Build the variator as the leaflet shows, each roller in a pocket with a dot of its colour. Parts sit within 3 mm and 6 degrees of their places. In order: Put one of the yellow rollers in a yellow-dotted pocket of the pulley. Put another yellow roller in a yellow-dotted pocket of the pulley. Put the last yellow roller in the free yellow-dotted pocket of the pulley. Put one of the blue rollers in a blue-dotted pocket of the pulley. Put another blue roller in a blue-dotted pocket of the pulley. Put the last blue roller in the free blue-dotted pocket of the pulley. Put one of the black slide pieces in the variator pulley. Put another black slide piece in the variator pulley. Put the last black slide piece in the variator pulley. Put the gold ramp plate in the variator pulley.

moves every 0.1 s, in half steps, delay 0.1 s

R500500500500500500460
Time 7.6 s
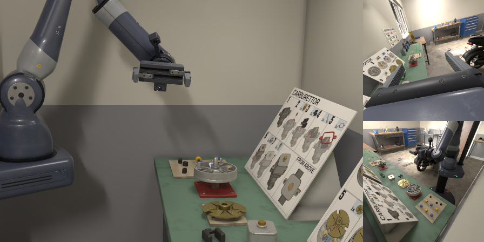C511 R488526529506507400401492494110e433457574

R502506506505498494460
R508514516519496485460
R514522527531496474460
R519532538540496466460
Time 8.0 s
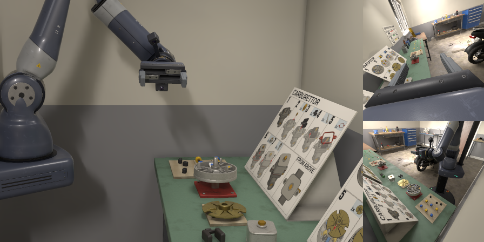C511 R490529532509519402400504491077e430456574

R521536546545496462460
R524538549546498461460
R523538552549502462468
R523538552550504464500
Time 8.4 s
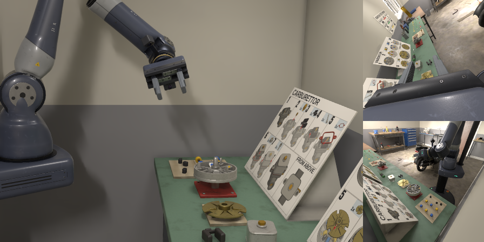C511 R495538543519546413406534497041e425454574

R524540554551508465500
R525540555551510468500
R527540557549512469500
R526540560552516470500
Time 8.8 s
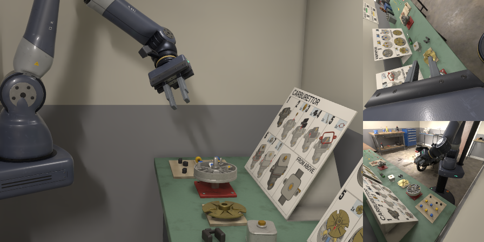C511 R501546555528569433418554521027e422453573

R525542562553518471500
R527542564552520474500
R527544564552524477500
R528546566551526480500
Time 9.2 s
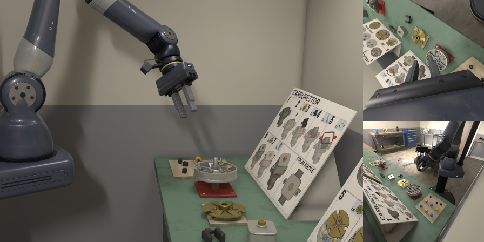C511 R507556569535583457436554554027e424453573

R528548566551526482500
R529550567549528484500
R528554570550532485500
R529556572550532488500
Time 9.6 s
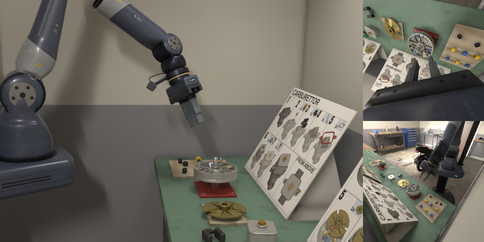C511 R513566584540590482458536583027e431456576

R528558570549532491500
R526562567546534493500
R521560556538530496500
R515554540529522500500
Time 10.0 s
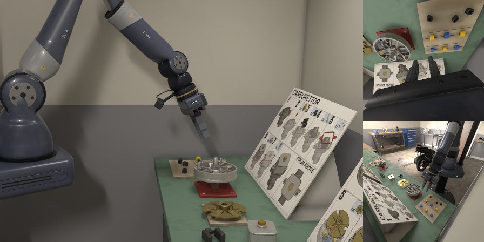C511 R519579598543590501482507598027e442462580

R508542523516514502500
R502530511507504503500
R498518504501500502500
R497508499
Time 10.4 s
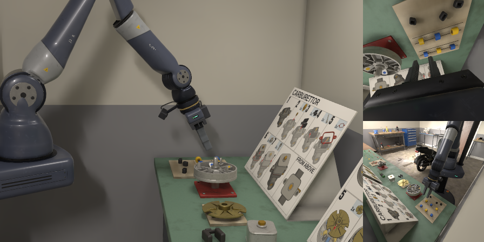C511 R521586602542591505488500599027e447466582

hold
R499500498
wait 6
R499498498
hold
hold
R497500499
R497514502
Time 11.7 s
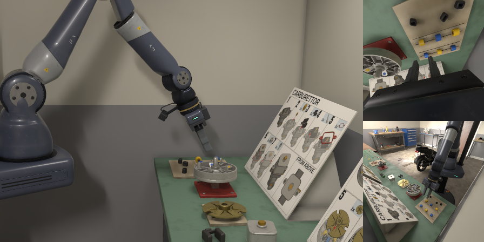C511 R521587602542591505488500599027e447466582

R493532504
R493546504
R492550503
R494544502
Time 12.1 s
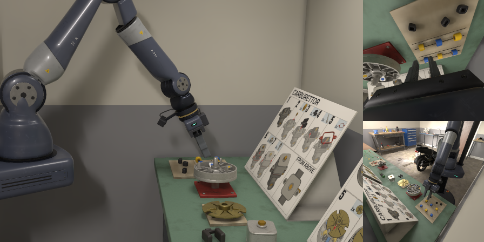C511 R520594603542591505488500599027e452471585

R496534501
R500518500
R500508500
R499502498
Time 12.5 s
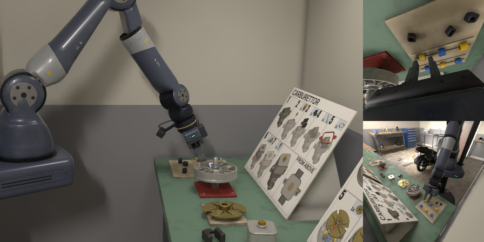C511 R519600603542591505488500599027e455474586

hold
hold
R499498498501500502481
hold
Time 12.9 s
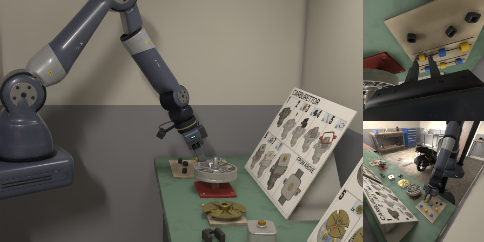C511 R519601603542591505488500599027e455474586

R499498498500500500500
hold
hold
R500500500500500500494
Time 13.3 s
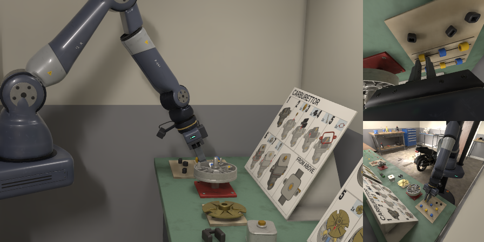C511 R519601603541591505488500599014e455474586

hold
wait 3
R497480499500498500500
R497456499500496500500
R499426498501492497500
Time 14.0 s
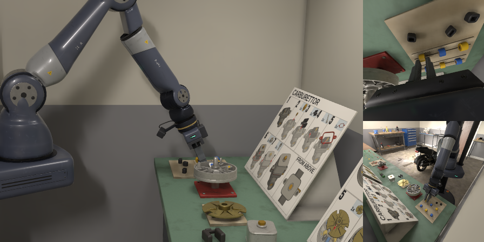C511 R519598603541591505487500599014e452471585

R502408496501486497500
R508410480502480496500
R517430462504474495500
R526460442504470495500
